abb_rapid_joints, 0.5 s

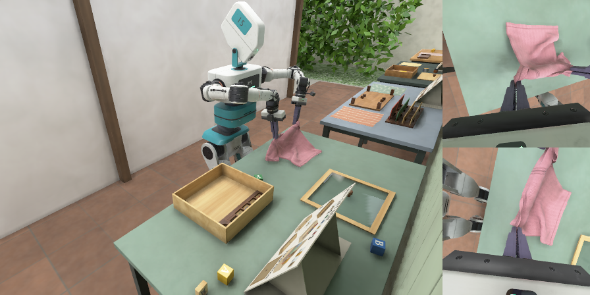R joints 104 22 -106 120 89 -66 2, 355 -8 115, 10 16 -98, 99 10 12, 3. L joints 73 74 -74 130 93 -75 55, 358 220 125, 8 -31 -95, -1 -95 31, 4. Torso joints 360. Base. Camera 1051 -1226 801, -60 64 -48, 74 67 -3
T_ROB_R: MoveAbsJ [103.6,21.8,-106.1,120.0,88.5,-66.1,1.6], vmax, fine, tool0;
T_ROB_R: g_MoveTo 2.9;
T_ROB_L: MoveAbsJ [73.0,73.9,-74.3,129.9,92.6,-75.2,54.6], vmax, fine, tool0;
T_ROB_L: g_MoveTo 3.9;
Set_torso [360.0];
Set_base [0.0,0.0,0.0];

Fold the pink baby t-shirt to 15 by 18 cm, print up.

T_ROB_R: MoveAbsJ [110.6,29.0,-99.1,118.9,93.3,-69.9,-2.2], vmax, fine, tool0;
T_ROB_R: g_MoveTo 1.2;
T_ROB_L: MoveAbsJ [78.9,73.5,-66.9,124.1,98.8,-77.5,49.2], vmax, fine, tool0;
T_ROB_L: g_MoveTo 0.3;
